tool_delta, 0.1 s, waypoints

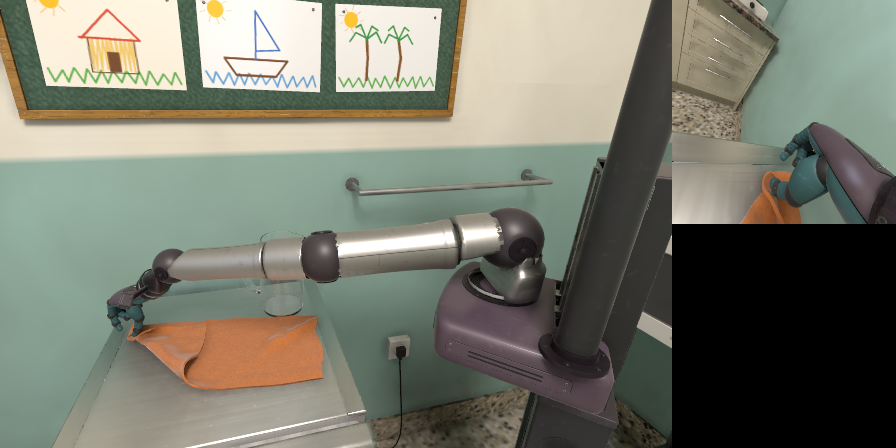R -500 551 708, -16 99 4, -96 -17 24, 17, tips 15 23 124, 15 67 125, 6 43 74, -10 41 66, -22 39 59. Camera 576, 0 36 93, 100 -1 0

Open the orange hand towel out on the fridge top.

R500504481500500499499t500501501i500500500m500500500r500500500l500500500
